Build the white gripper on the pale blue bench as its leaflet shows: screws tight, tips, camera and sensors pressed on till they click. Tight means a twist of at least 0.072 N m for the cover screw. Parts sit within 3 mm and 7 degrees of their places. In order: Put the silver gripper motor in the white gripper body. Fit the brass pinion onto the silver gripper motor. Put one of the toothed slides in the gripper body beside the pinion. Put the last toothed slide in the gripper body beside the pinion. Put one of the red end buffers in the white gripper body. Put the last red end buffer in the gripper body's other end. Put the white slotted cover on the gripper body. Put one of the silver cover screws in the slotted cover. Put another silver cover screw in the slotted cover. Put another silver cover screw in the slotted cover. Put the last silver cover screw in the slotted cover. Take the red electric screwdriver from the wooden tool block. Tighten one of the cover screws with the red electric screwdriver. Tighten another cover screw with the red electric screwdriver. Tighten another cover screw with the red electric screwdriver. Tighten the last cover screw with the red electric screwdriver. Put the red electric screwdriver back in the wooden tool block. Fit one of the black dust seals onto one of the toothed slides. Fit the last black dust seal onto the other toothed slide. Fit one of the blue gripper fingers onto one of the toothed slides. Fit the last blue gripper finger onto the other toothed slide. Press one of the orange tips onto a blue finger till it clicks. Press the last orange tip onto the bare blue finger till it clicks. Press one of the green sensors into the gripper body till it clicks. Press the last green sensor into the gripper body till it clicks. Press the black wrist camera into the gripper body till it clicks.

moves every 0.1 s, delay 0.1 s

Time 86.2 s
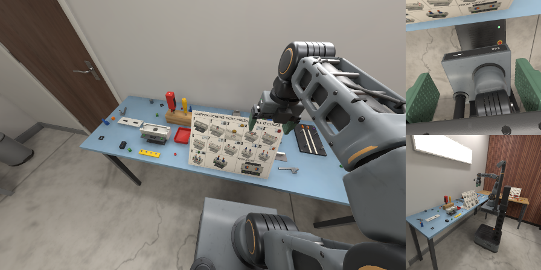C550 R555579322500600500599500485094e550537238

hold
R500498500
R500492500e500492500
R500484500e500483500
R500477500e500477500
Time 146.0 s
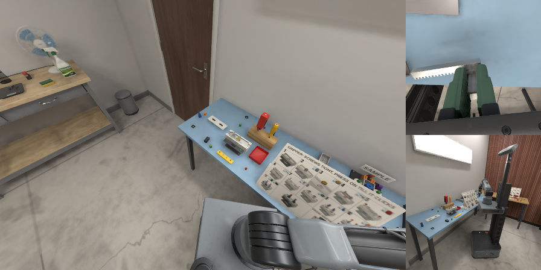C550 R696671238500600500585500448011e621581246

R498443504
R491447511
R481453519501501500500
R470467530
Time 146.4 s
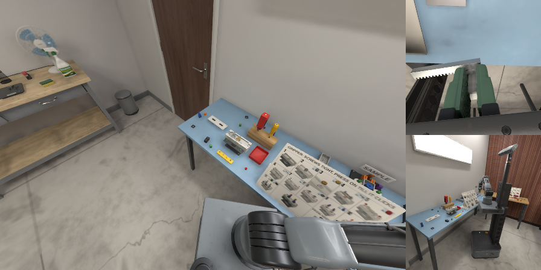C550 R694647240500600500585500448011e614569248

R464481537501502499500
R460492541501502499500
R458496542502502500500
R458498542502502500500
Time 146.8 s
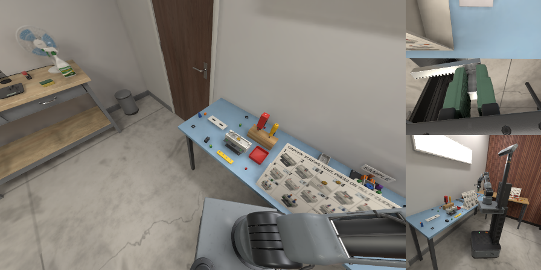C550 R680638254502600501584499446011e601554254

R459498542502502499500
R459497542501502499500
R458497541501502500500
R458497541502502500500
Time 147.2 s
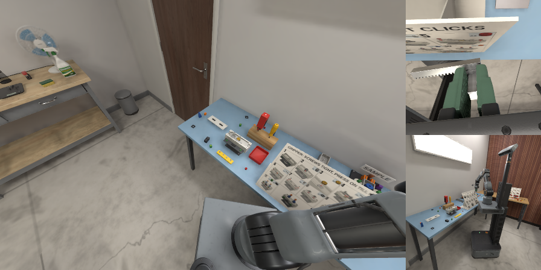C550 R663637271503600503582499443011e588545259

R458498541502502500500
R458498542502502499500
R459498542502502499500
R459498542502502500500
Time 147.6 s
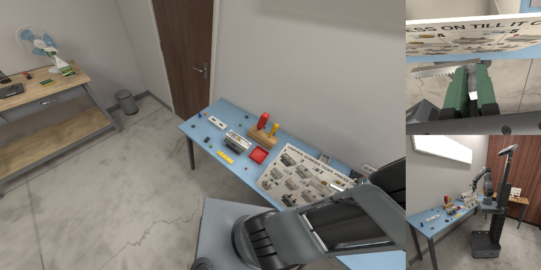C550 R645636288505600505581499441011e575540263

R460498541501502500500
R459498541501502499500
R458498542502502499500
R458497542502502500500
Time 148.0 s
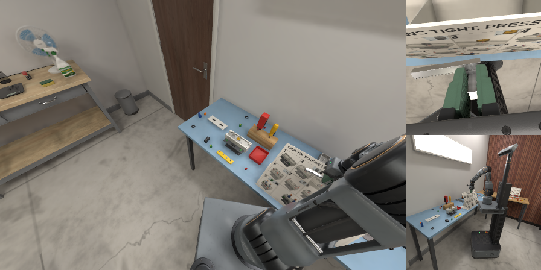C550 R628635304506600506579499438011e566538264

R459497542502502500500
R459497542502502500500
R459498542502502499500
R459498542502502499500
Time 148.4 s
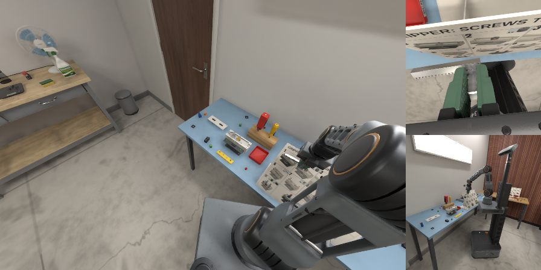C550 R611634321508599508577499436011e560537265

R459498542502502500500
R458498542502502500500
R458498542502502500500
R458498543502502499500
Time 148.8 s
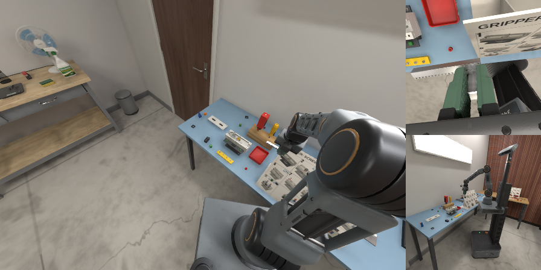C550 R593633338509599510575499434011e558537269

R459498543501502499500
R458498543502502500500
R459498543502502500500
R462498545502502500500
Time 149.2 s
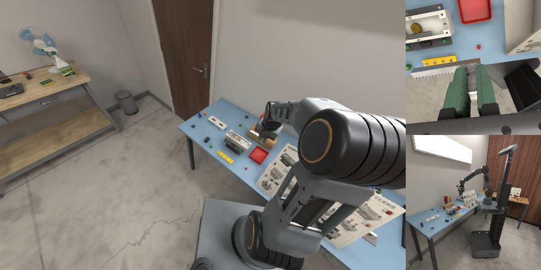C550 R576632355511599511573499431011e556540278

R470499547501502499500
R493503548
R515510544501500500500
R521528529
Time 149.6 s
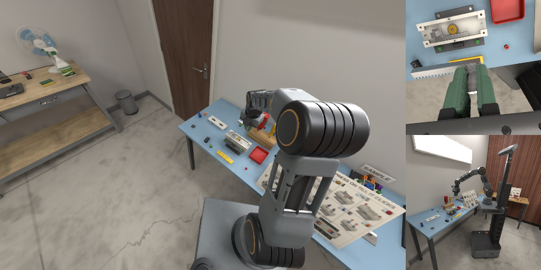C550 R565632373513598512571499430011e554545292

R514545514
R505555505
R502554502
R501545500
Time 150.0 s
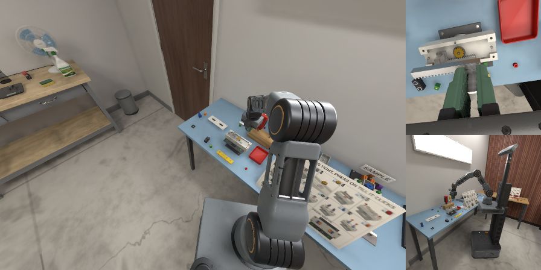C550 R571648381512598512571500430011e556554304

R501533499
R501517499
R501506500
hold
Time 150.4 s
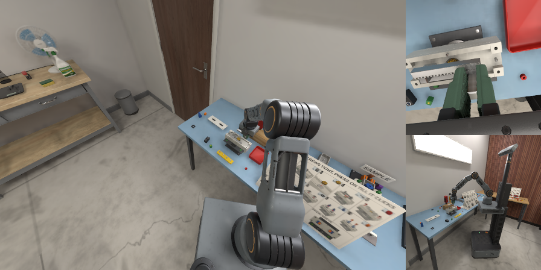C550 R571662381512598512571500430011e557559310

hold
R499507499
R498515498
R497519498
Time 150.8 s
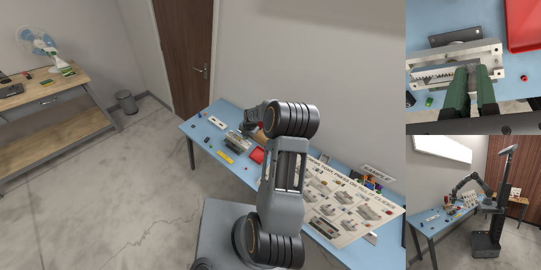C550 R571664381512598513571500430011e557560311

R498518498
R499513499
R500508500
R501505501
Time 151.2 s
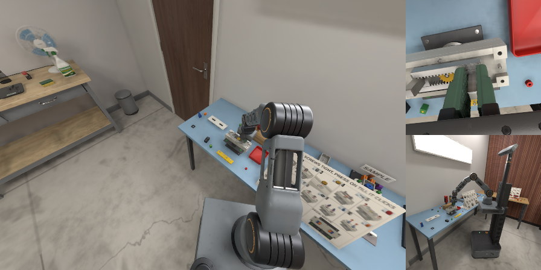C550 R570671381512598512571500430011e557563313

R501504500
hold
R499501499
R498501498
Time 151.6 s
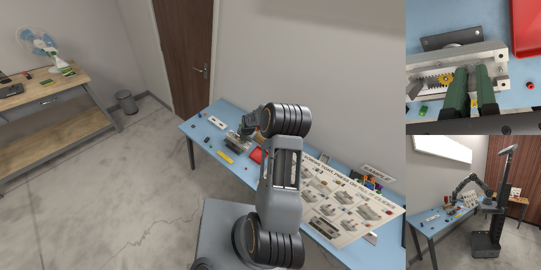C550 R570672381512598513571500430011e557564314

R498502498499500501500
R500502499496500504500
R502501501494500506500
R502501502496500505500
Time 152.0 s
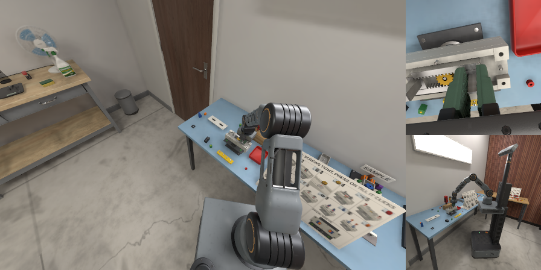C550 R570673380509599509571500430011e558565315

R500500501
R500499500500500500500
R500499500
hold
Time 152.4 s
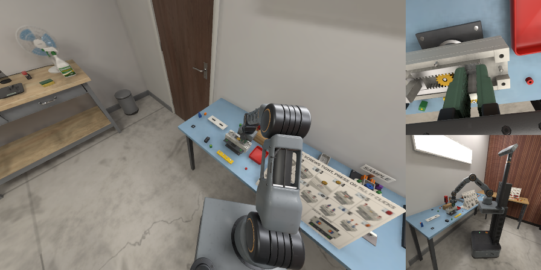C550 R570673381506600507571500430011e559566316

hold
hold
R501502500497500503500
R501504501495500505500
R501503501496499504500
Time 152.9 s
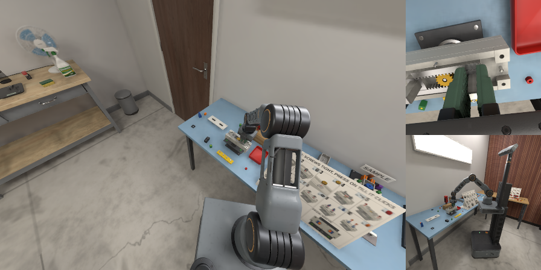C550 R570674381504600504571500430011e559567316

hold
R500500500500500500500
hold
R500501500500500500515
R500501500500500500512
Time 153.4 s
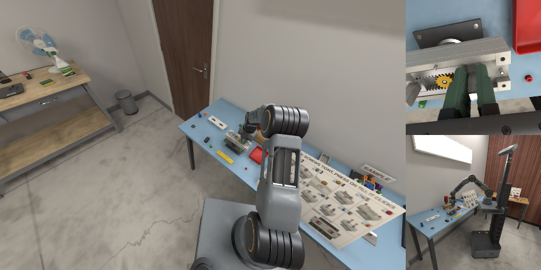C550 R570674381501600501572500430011e560568317

hold
hold
hold
hold
hold
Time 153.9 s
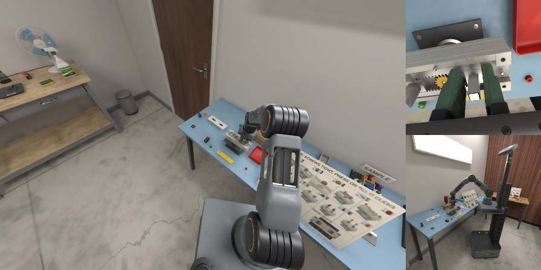C550 R570675381501600501572500430023e560569318

hold
R500488500
R499477498500500500508
R492475491
R483483481
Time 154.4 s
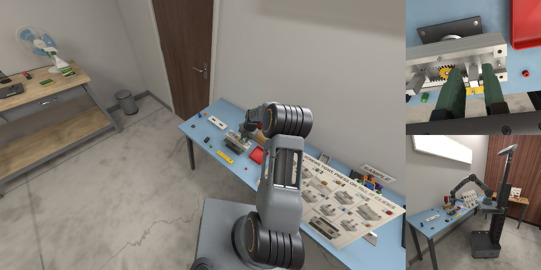C550 R570669380501600502572500430023e560566316

R478495470
R480507460
R493519456
R506526456499500501500
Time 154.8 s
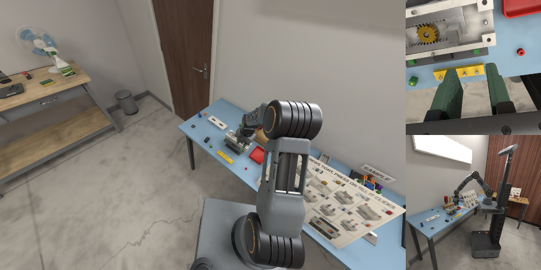C550 R562668367501600502572500430031e556558309

R514529456
R515529457
R513530462499500500500
R511531469
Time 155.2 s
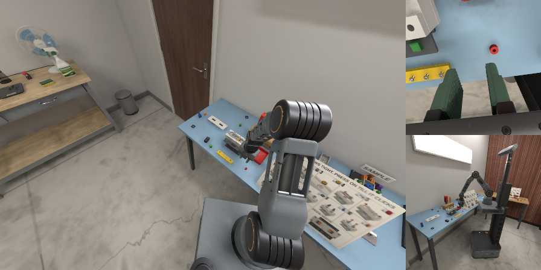C550 R567680349500600501572500430031e559557307

R507530481
R503526490
R501516497
hold
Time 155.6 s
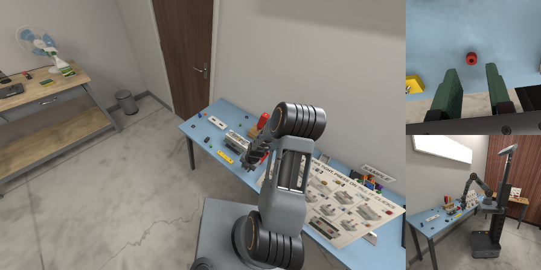C550 R570692342500600500572500430031e563562312

hold
hold
R504505504
R508510508
R509512509500500501500
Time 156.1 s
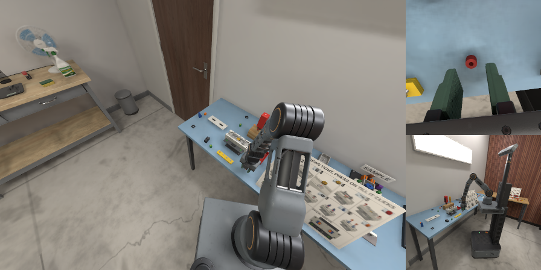C550 R571693342501600500572500430031e564564313

R508511508
R505507504
hold
R500500500
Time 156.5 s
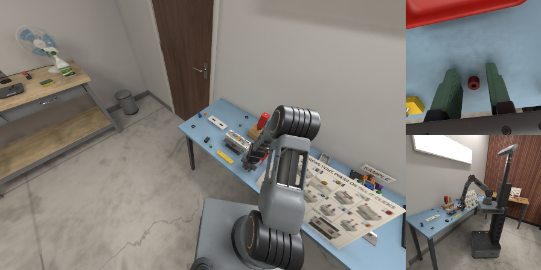C550 R574697345500600500572500430031e566568316

R500499500500500500468
hold
R500500500
hold
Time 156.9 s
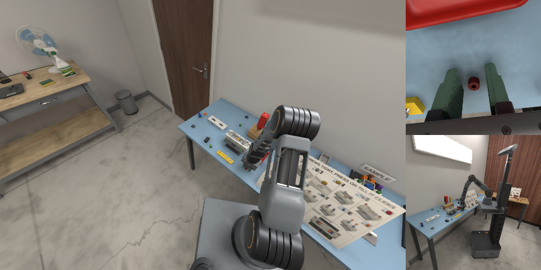C550 R574697345500600500572500430025e566568316

hold
hold
hold
hold
R500486500
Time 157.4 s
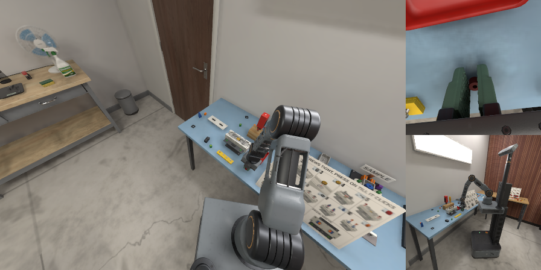C550 R574697345500600500572500430013e566568316

R500470500
R500456502
R500453506
R502456520
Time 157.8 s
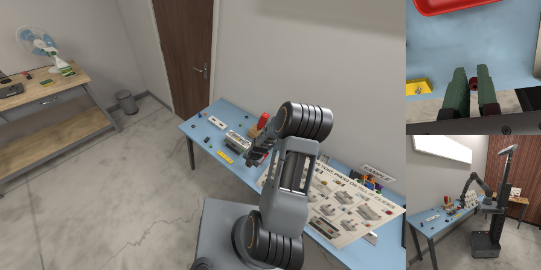C550 R574684346500600500572500430013e565561310

R504464533
R506476545
R507485550
R507490550
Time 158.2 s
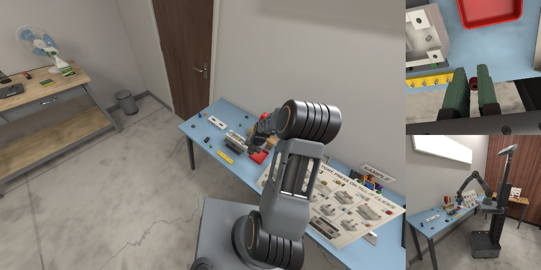C550 R575671360500600500572500430013e563556306

R506494545
R504506528
R501517511
R500515501
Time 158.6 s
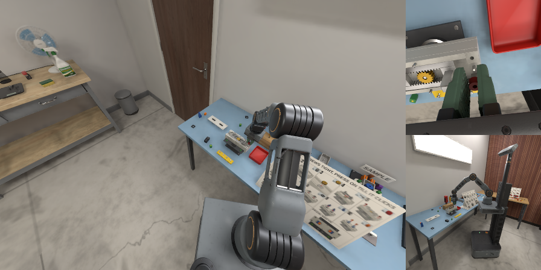C550 R577671375500600499572500430013e564564313

R500506499
hold
hold
R500505500
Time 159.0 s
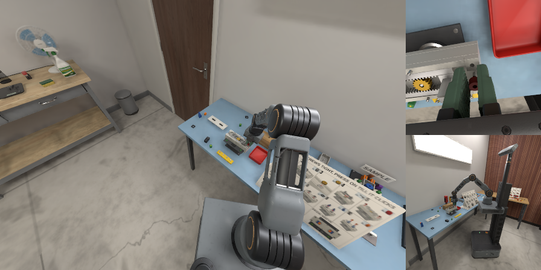C550 R577674375500600500572500430013e564566315

R500508500
R500507500
hold
hold
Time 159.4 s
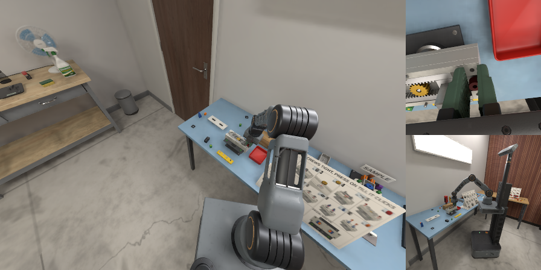C550 R577676375500600500572500430013e564567316

hold
R500500500500500500514
R500500500500500500508
hold
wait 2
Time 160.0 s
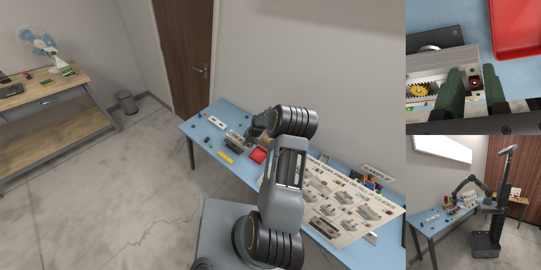C550 R577676375500600500572500430027e564567316

hold
hold
hold
R500491500
R500481500
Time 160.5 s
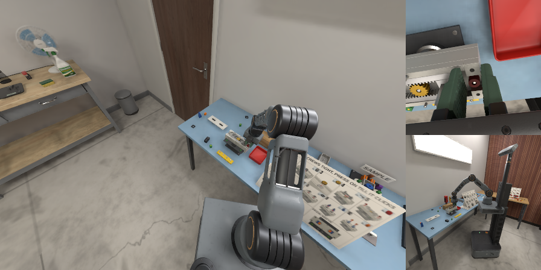C550 R577676375500600500572500430021e564567316

R500473500
R500472499
R500475500
R500480500
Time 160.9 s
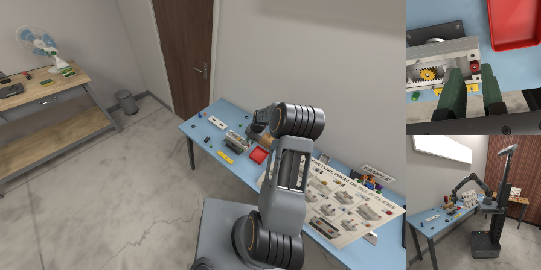C550 R577666375500600500572500430021e563562312

R500489500
hold
R500500500
hold
hold
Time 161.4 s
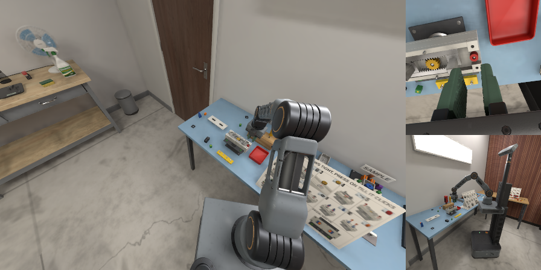C550 R577661375500600500572500430021e563560310

B507500505
B518500514
B532501525
R499501502 B543501535
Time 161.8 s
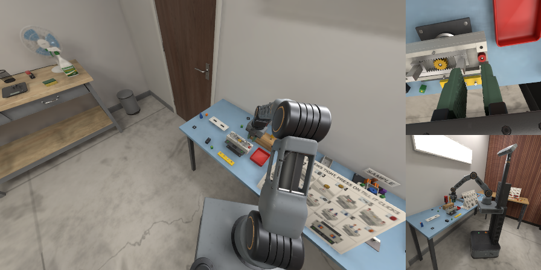C550 R577661376500600500572500430021e563560308

B553502542
B560503547
B565503551
R499501501 B567503550
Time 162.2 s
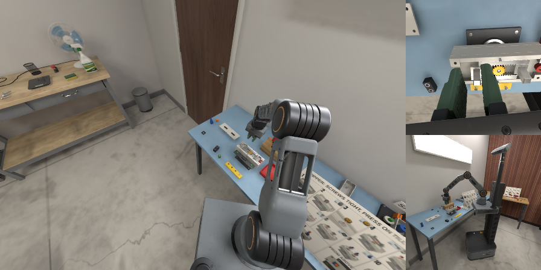C550 R577661375500600500572500430021e563560306

B565503549
B561503547
B553502541
B544502532
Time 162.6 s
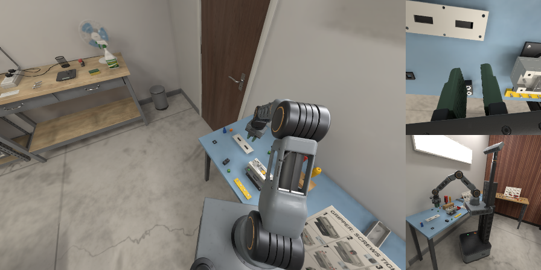C550 R577661375500600500572500430021e563560306

R501499499 B532501524
B519501514
R501499498
R501499498
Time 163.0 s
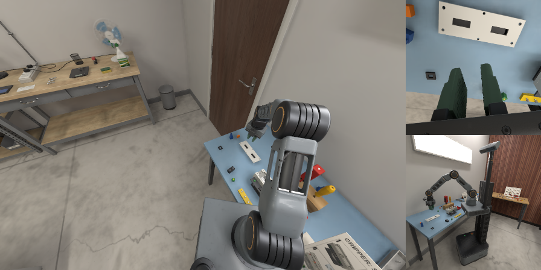C551 R577661375500600500572500430021e563560309

hold
hold
hold
hold
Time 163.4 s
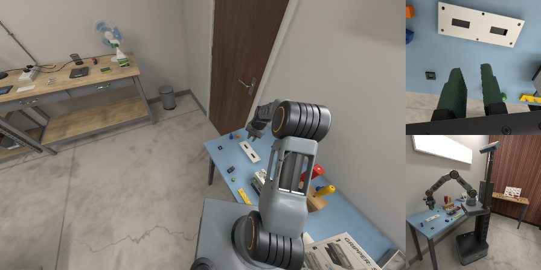C550 R577661375500600500572500430021e563560309

R509492495500503500511 B500500500
R521485489500506500500
R535484482500510500500
R543489477500512500500
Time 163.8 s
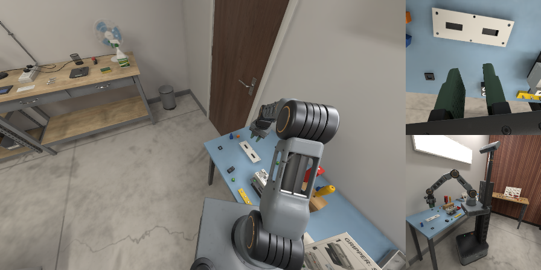C550 R583657372500600500568500426030e564558307

R548492475500514500500
R549492475500514500500
R548492475500514500500
R548491474499514500500
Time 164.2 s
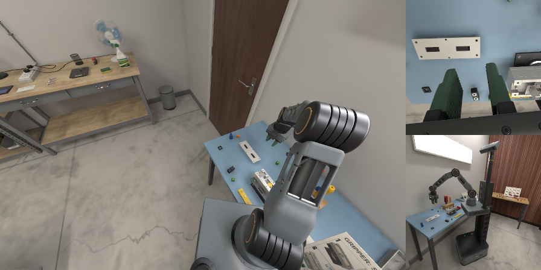C550 R603654362499600500552501414032e572555301

R549491474499515499500
R550491474500515499500
R549491474500514500500
R549491474500514500500
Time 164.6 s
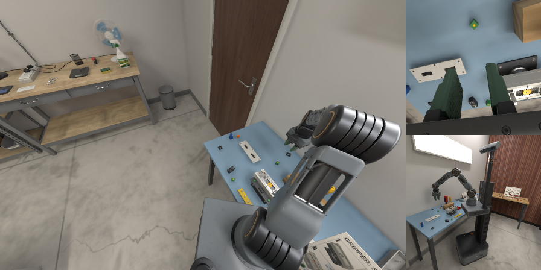C550 R623650352499600501533501405032e580554295

R549492474499514499500
R549491475499514499500
R548492475500514500500
R548496476500514500500
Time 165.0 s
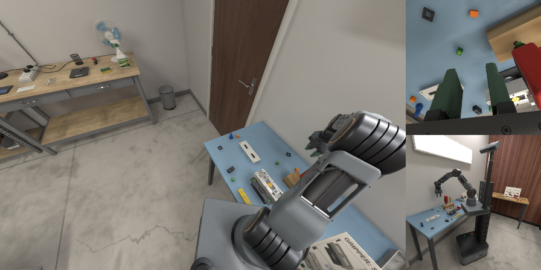C550 R644646341500600500513500401032e588556291

R544505478500513499500
R537516481500511499500
R525525486500508500500
R516531492500505500500
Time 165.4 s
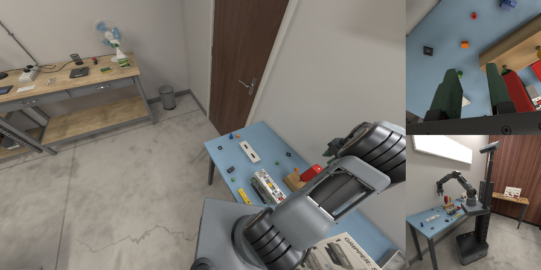C550 R661650333500600500495500400032e598561288

R507534496
R502536499
R500536499
R500536500
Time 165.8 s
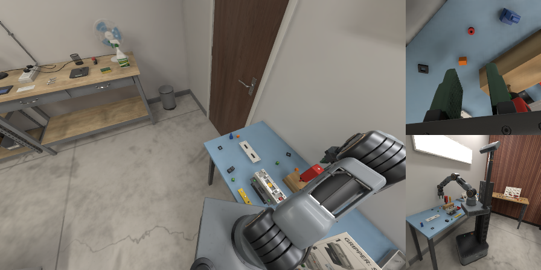C550 R663664331499600500492500400032e604569290

R500536500
R500536500
R500537500
R500536501
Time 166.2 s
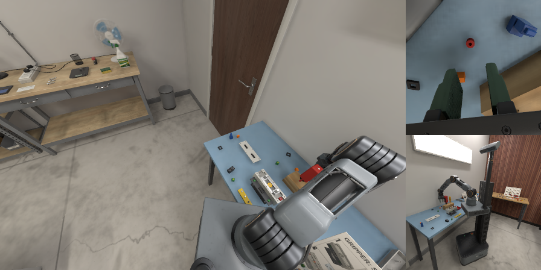C550 R664679331500600500493500400032e608577293

R499533501
R499527501
R500517500
hold
